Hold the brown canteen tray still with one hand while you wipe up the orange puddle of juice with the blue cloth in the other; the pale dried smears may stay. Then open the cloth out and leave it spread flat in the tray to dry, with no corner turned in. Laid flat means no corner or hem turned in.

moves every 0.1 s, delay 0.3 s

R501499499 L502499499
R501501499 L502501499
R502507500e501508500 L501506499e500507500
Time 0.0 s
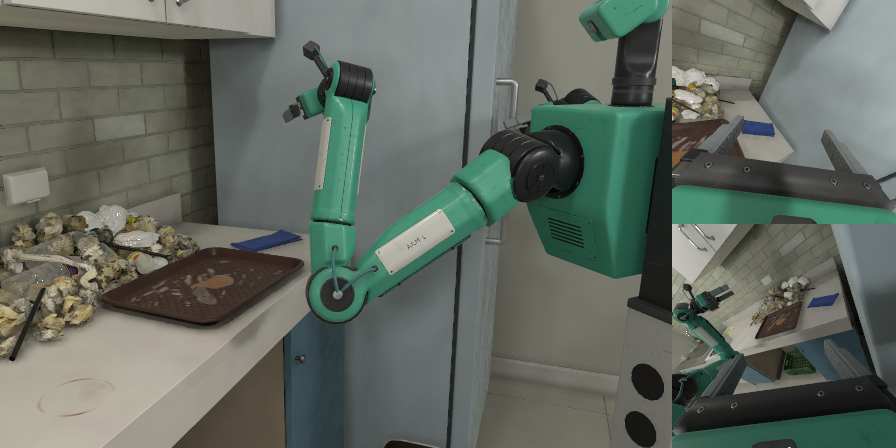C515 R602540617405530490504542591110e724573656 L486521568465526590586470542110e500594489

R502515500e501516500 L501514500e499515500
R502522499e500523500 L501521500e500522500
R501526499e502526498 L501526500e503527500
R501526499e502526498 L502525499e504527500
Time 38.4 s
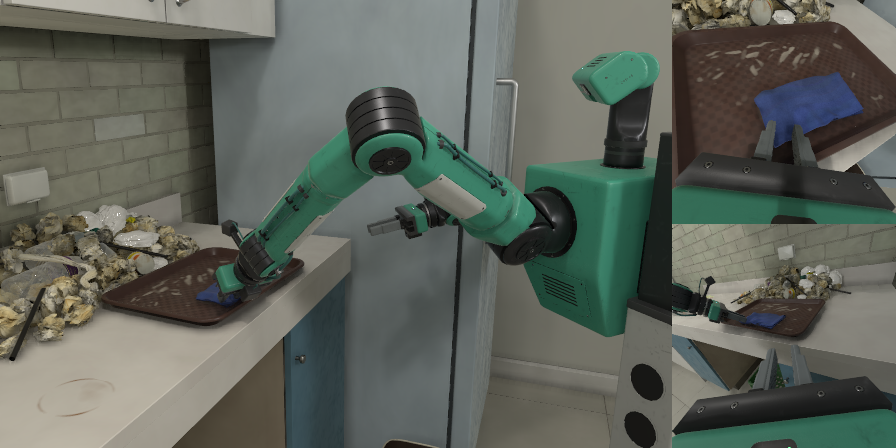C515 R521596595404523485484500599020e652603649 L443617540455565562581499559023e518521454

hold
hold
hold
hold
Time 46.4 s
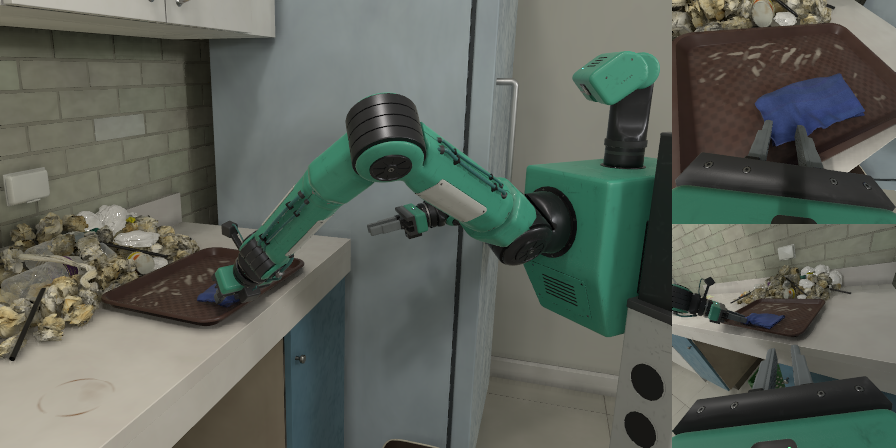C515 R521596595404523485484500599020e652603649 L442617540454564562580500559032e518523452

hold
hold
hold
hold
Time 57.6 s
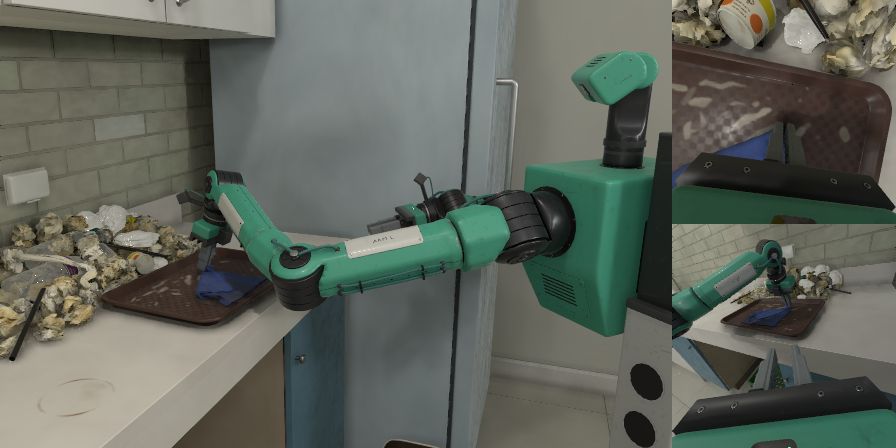C515 R521596595404523485484500599020e652603649 L420617586469594513539500592004e485592503

hold
hold
hold
hold
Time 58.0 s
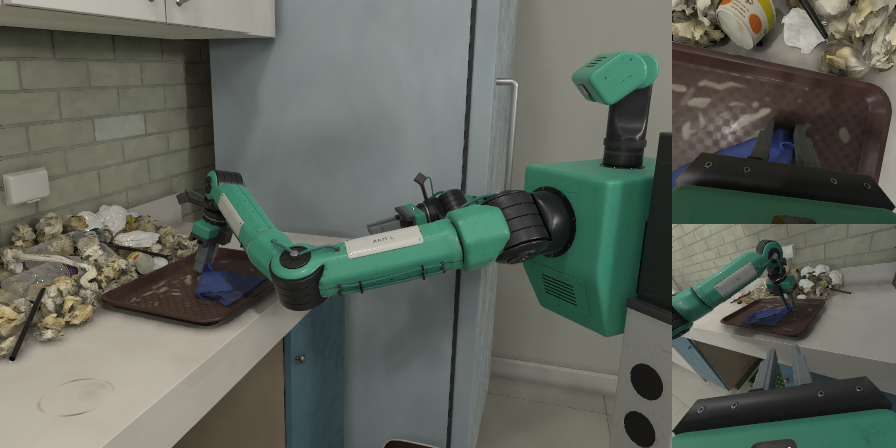C515 R521596595404523485484500599020e652603649 L420618586469594513539500592028e485592503

hold
L503479496502500505497
L506463490504498510500
L511466478504494514500
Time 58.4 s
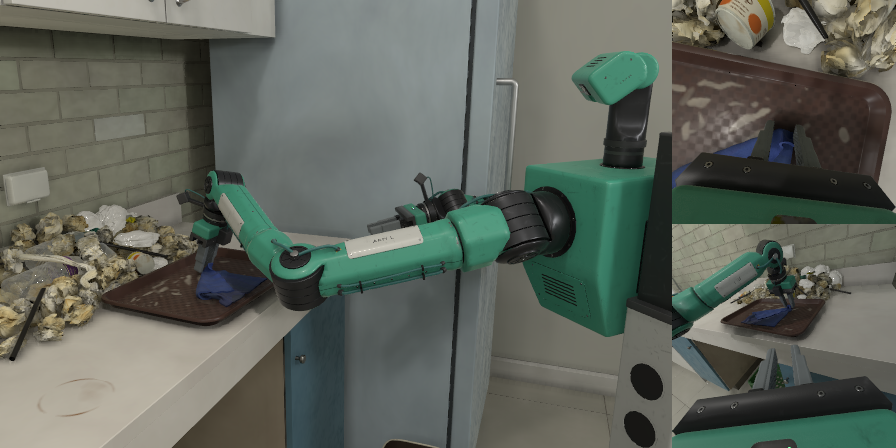C515 R521596595404523485484500599020e652603649 L420618586469594513539500592028e485592503

L516484469504491515500
L519494464504490515500
L521496462504490515500
L522496462504490515503
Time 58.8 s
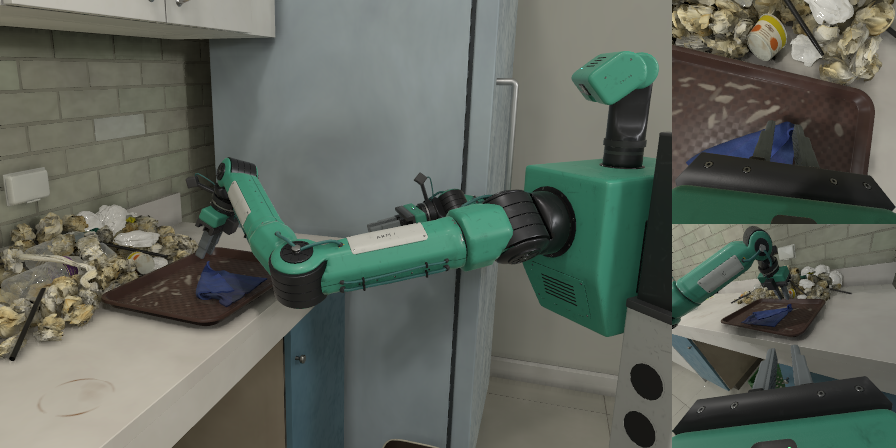C515 R521596595404523485484500599020e652603649 L423607580455588515534501594025e485587494

L522498463504490515500
L522507468504490515497
L521515475503491514500
L514513486502495508500
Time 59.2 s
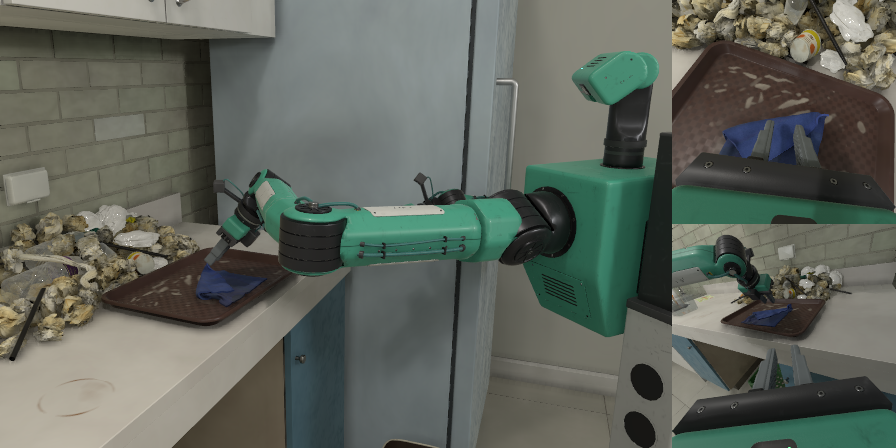C515 R521596595404523485484500599020e652603649 L431606565434574512519502598028e491565471

L506505494501498503500
hold
hold
L501498500500500500503
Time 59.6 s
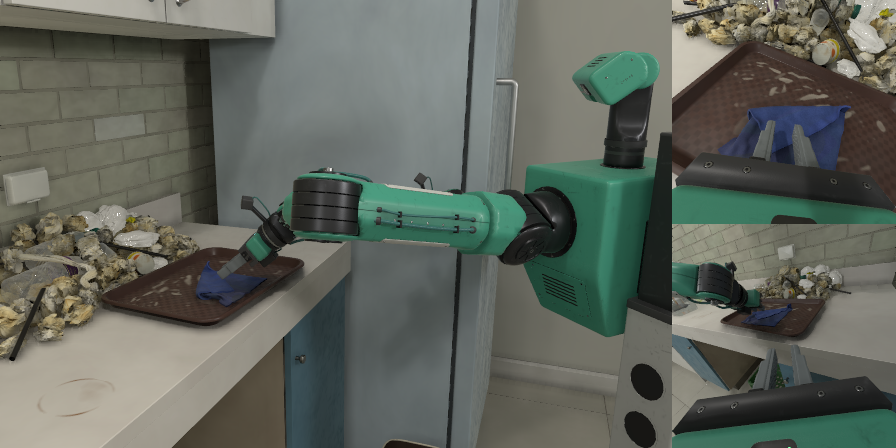C515 R521596595404523485484500599020e652603649 L437610557422562507510500600025e497550464

hold
L501498499500500500497
hold
hold
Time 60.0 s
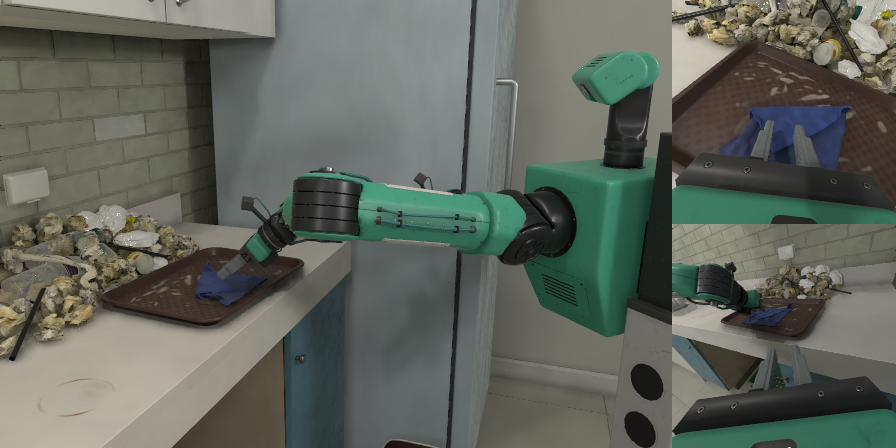C515 R521596595404523485484500599020e652603649 L437610556422562507509500600028e497550464

L502499500
L502501499500501500500
L502503498500503500500
L502504497500504500503
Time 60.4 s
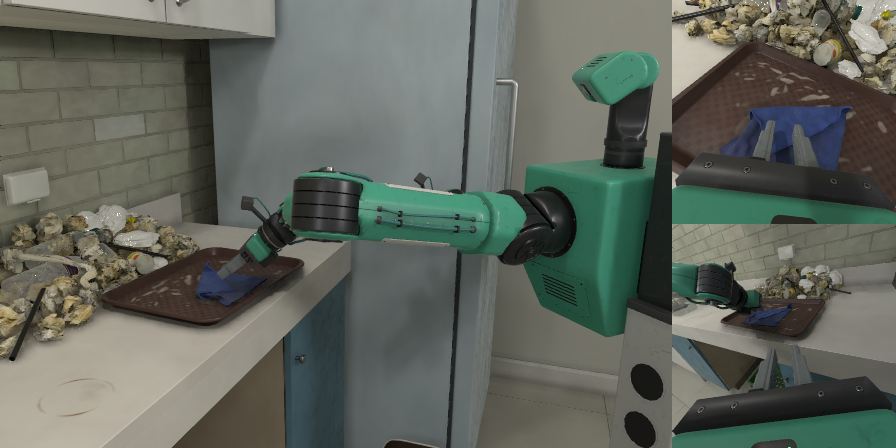C515 R521596595404523485484500599020e652603649 L437610556422562507509500600025e497550464

L502503497500504500500
L502504498500503500497
L502504498500503500500
L502504498500503500500
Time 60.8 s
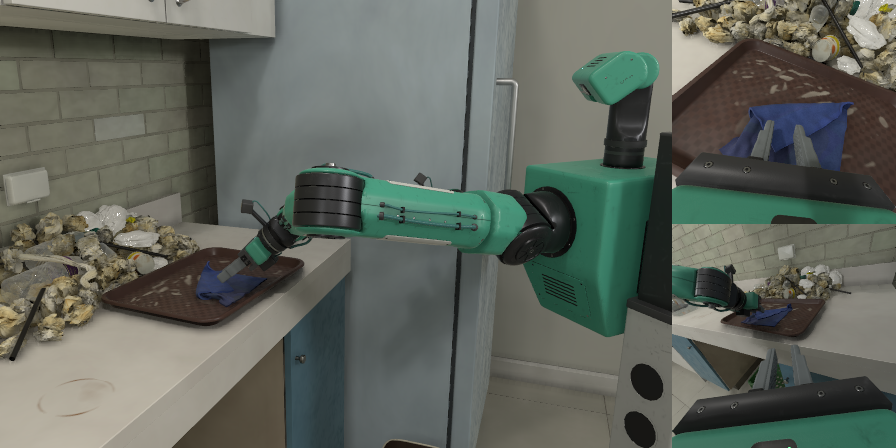C515 R521596595404523485484500599020e652603649 L438612556422562510513500599028e498549463

L502504497500503500500
L502504498500503500500
L502504498
L501504499500501500503
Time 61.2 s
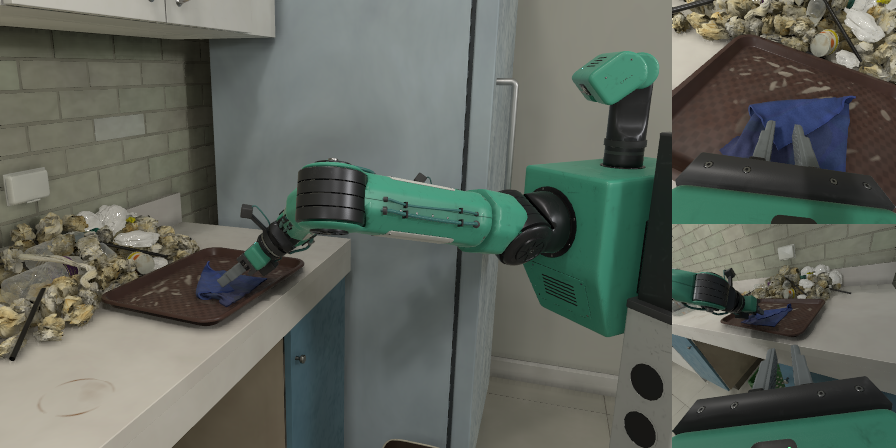C515 R521596595404523485484500599020e652603649 L438614555423562514518500598025e499547462

L501505500
L501505500500500500497
L501505499
L501498499500500500497
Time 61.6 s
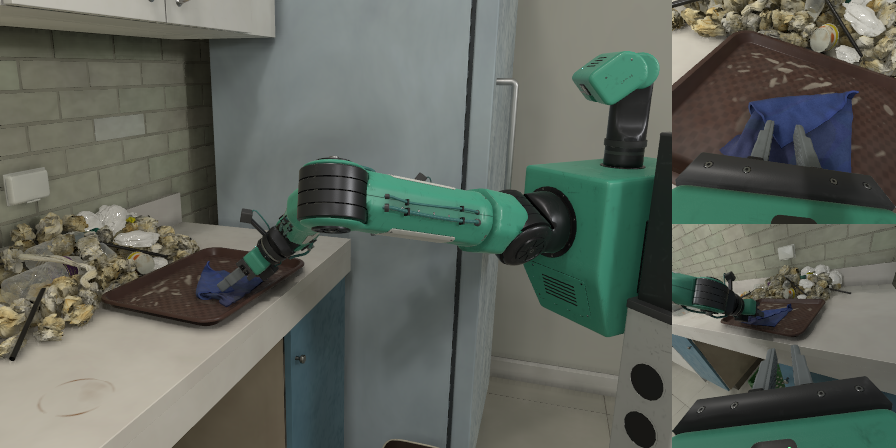C515 R521596595404523485484500599020e652603649 L438617555423562516520500598028e499546462

L501498499500500500500
hold
hold
hold
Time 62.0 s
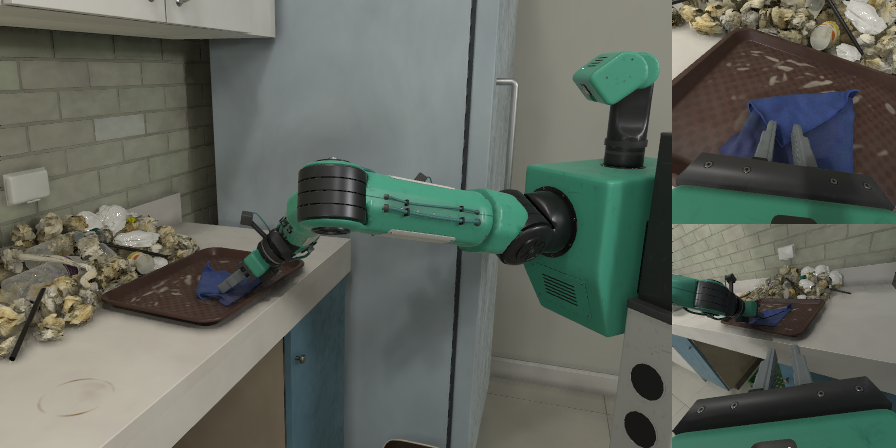C515 R521596595404523485484500599020e652603649 L438617555423562516520500598022e499546462

hold
L501499500500500500497
L501499500500500500509
L501499499500500500497
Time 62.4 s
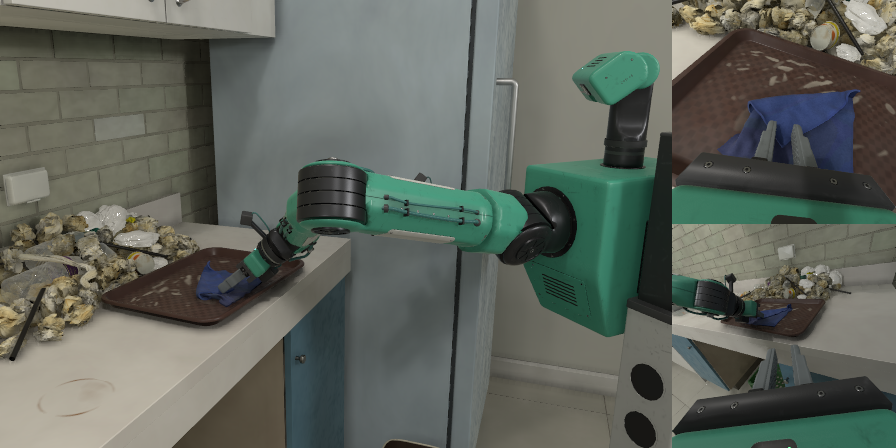C515 R521596595404523485484500599020e652603649 L438617555423562516520500598022e499546462

hold
L502499499500500500497
hold
L501499500500499500497
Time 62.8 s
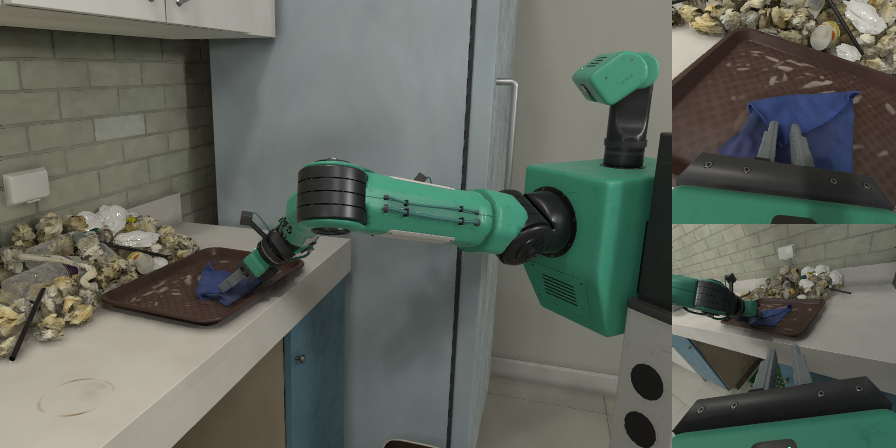C515 R521596595404523485484500599020e652603649 L438617555423562516520500598018e499546462

hold
L501499500500500500497
hold
L501499499500500500497
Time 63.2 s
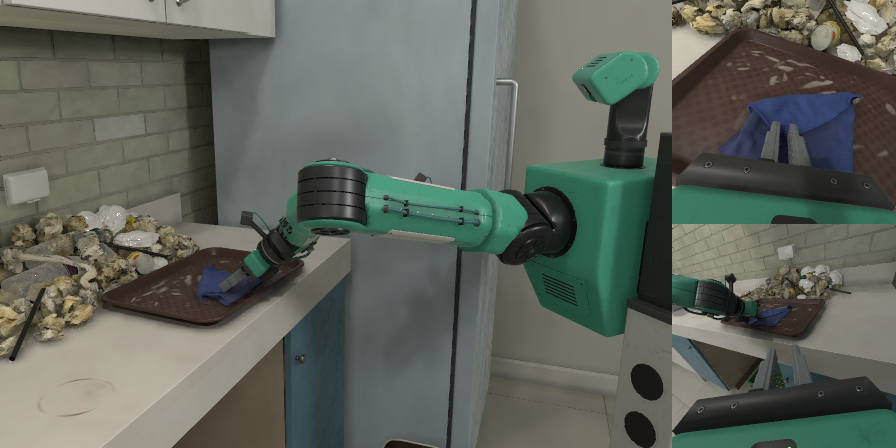C515 R521596595404523485484500599020e652603649 L438617555423562515519500598012e499546462

hold
hold
hold
L496487498499499493500
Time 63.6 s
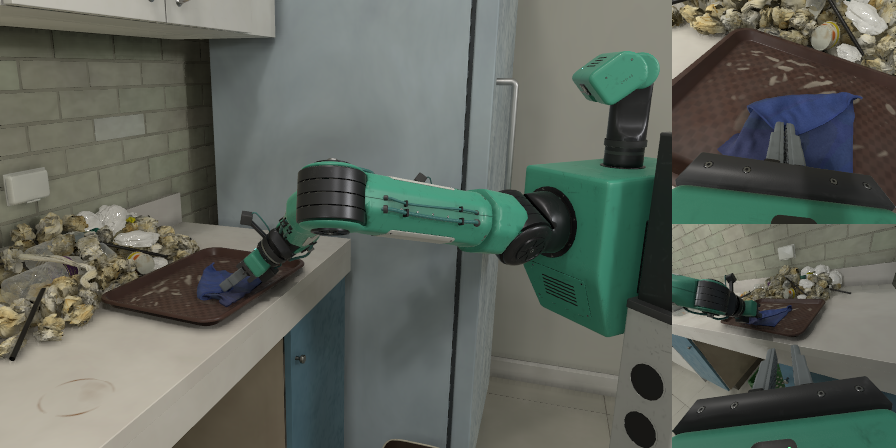C515 R521596595404523485484500599020e652603649 L438617555423562515520500598003e499547462

L490476498498497486496
L483471498498497483500
L479477498498497483500
L474483496498497483509
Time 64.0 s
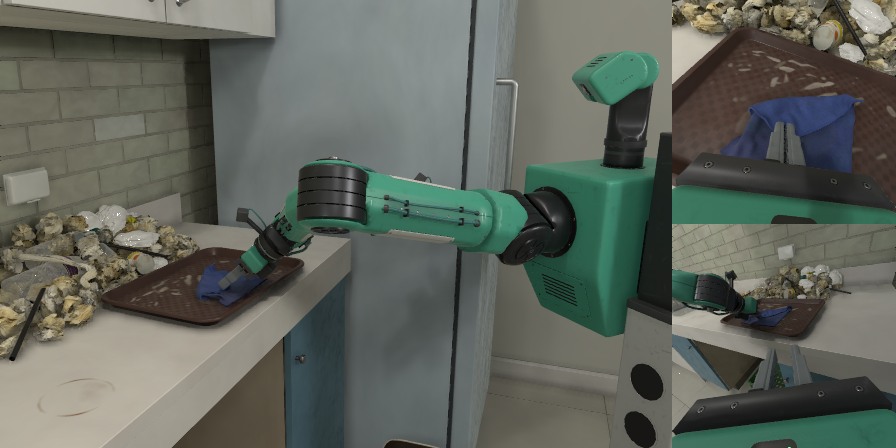C515 R521596595404523485484500599020e652603649 L435613554429569513517500598002e500545462

L471489496498497484500
L469495496498497485500
L468500495498497486500
L468508494498496485500
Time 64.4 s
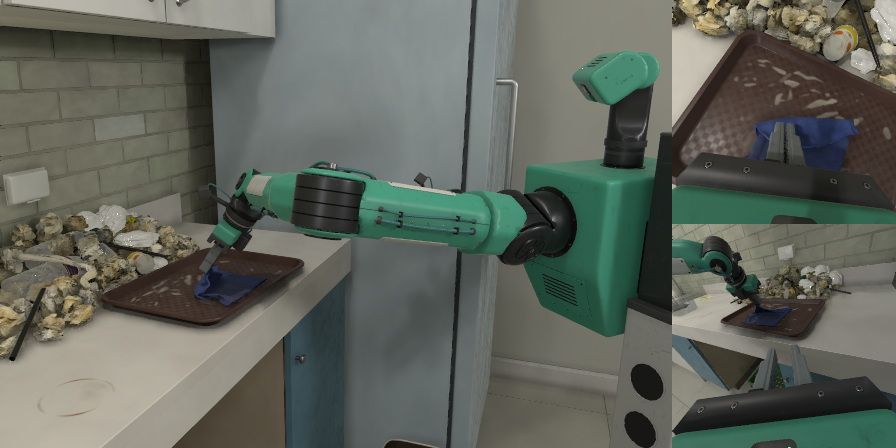C515 R521596595404523485484500599020e652603649 L427606553446584508514499599003e497549464

L470514493498496485500
L475522495498496484500
L480521497497497486500
L490513499497498492500
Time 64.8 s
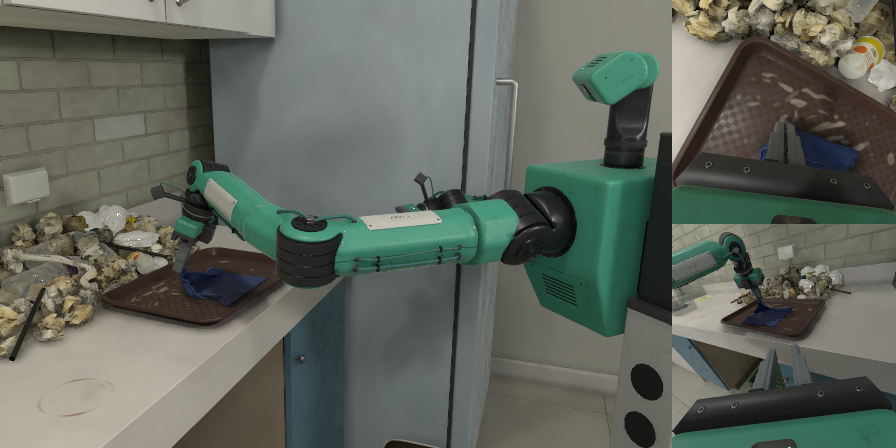C515 R521596595404523485484500599020e652603649 L413608551466594505509498600003e490571475

L497503499498499498500
hold
hold
hold
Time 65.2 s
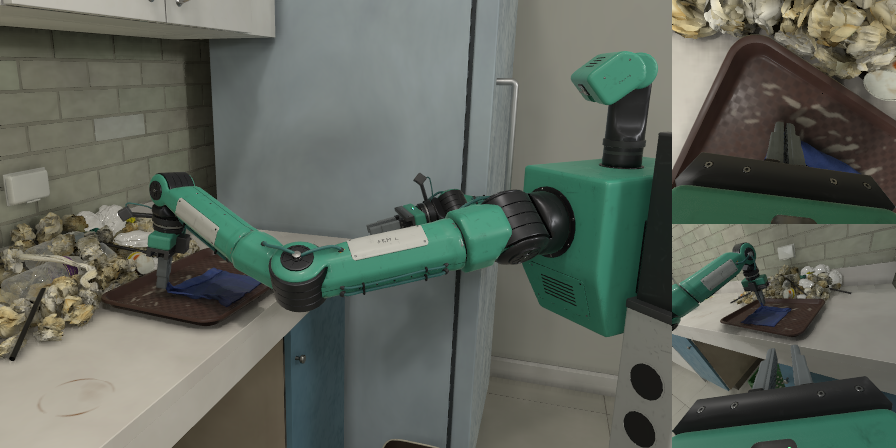C515 R521596595404523485484500599020e652603649 L406616551483599501506500600003e485588494

L501499500
L500500499500500500527
L498501499
L497502499
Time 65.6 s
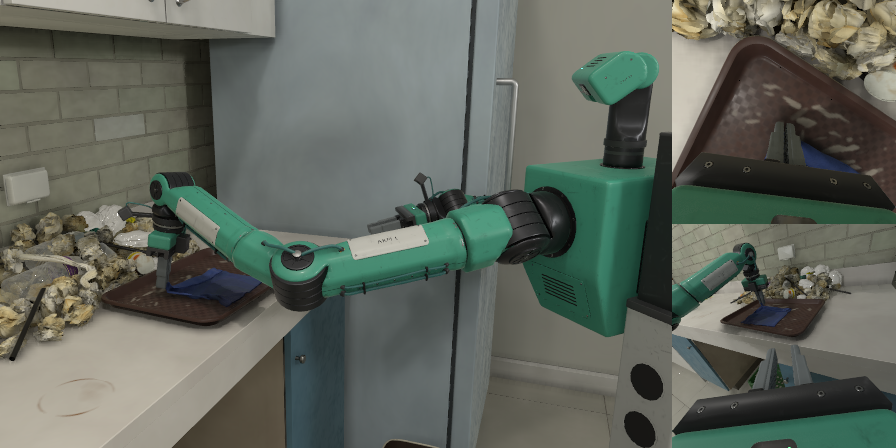C515 R521596595404523485484500599020e652603649 L406616550483598501506500600003e485588494

hold
hold
hold
hold
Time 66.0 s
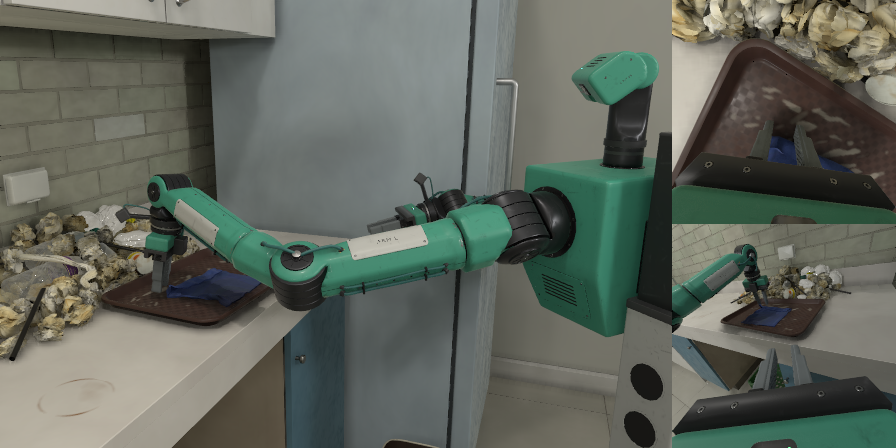C515 R521596595404523485484500599020e652603649 L404617550483599501506500600030e485589495

hold
L501499499
L501497499500500500540
L502491499500501500540
L502483500500502500540
L502479499500502501540
L505481501500503500532
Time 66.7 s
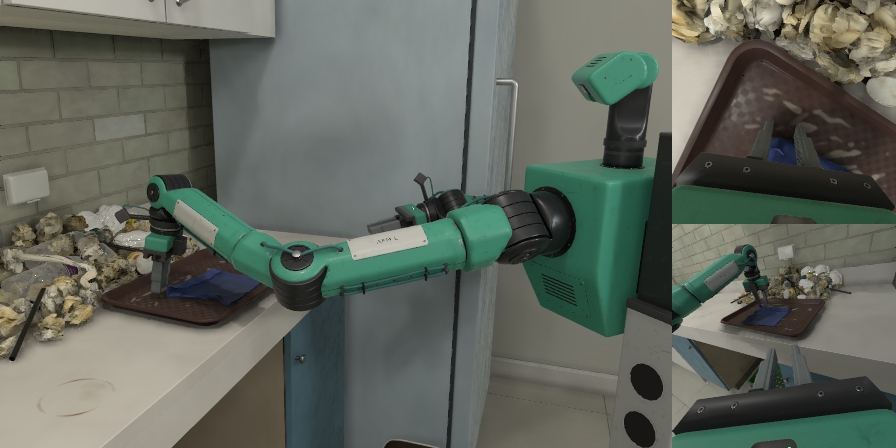C515 R521596595404523485484500599020e652603649 L404617550483599501506500600038e485589495

L519488508500508498500
L534496517499514496500
L543500520499516495500
L544502521499516494500
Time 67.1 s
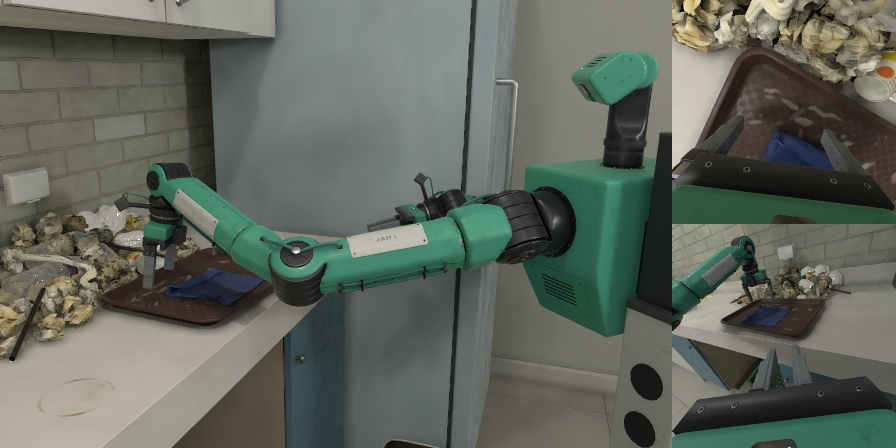C515 R521596595404523485484500599020e652603649 L405610550483598501509500600110e485587496

L538509518499514495500
L530515514499511496500
L518512507500506497500
L508504502
